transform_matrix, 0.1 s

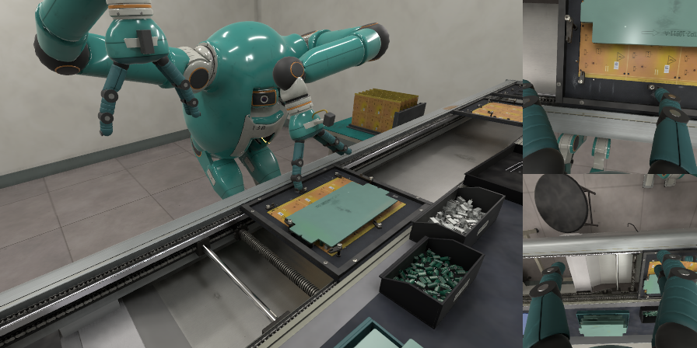R 407 -480 341, 0 0 -100, 0 100 0, 126, tips 0 -75 146, 12 74 147, -12 74 147. L 493 -145 154, 37 9 -92, 3 -100 -8, 126, tips 0 75 145, 12 -103 129, -12 -103 129. Camera 912 -644 484, -70 54 -46, 63 78 -3
right matrix: -1.000 0.001 0.000 0.407 0.001 1.000 0.000 -0.480 0.000 0.000 -1.000 0.341; gripper: 0.126; thumb: 0.000 -0.075 0.146; index: 0.012 0.074 0.147; middle: -0.012 0.074 0.147
left matrix: 0.928 0.031 0.371 0.493 -0.001 -0.996 0.087 -0.145 0.372 -0.081 -0.925 0.154; gripper: 0.126; thumb: 0.000 0.075 0.145; index: 0.012 -0.103 0.129; middle: -0.012 -0.103 0.129

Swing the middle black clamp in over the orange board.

right matrix: -1.000 0.000 0.000 0.407 0.000 1.000 0.000 -0.480 0.000 0.000 -1.000 0.341
left matrix: 0.928 0.032 0.371 0.497 -0.001 -0.996 0.087 -0.145 0.372 -0.081 -0.925 0.154; thumb: 0.000 0.074 0.145; index: 0.012 -0.105 0.127; middle: -0.012 -0.105 0.126
